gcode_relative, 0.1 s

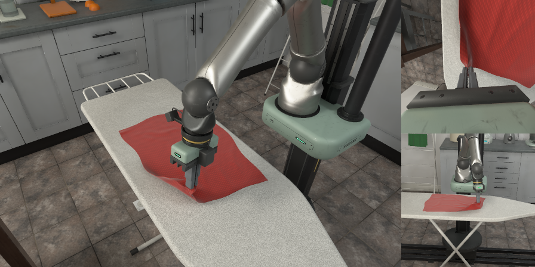R 604 140 957, 16 7 -98, -96 -23 -17, 2. Base. Camera 852 531 1491, -44 -63 -64, -82 57 1

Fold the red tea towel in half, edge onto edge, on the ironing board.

G91 G1 X-17.9 Y-6.5 Z5.6 A0.4 B-2.1 C1.5 S1.0
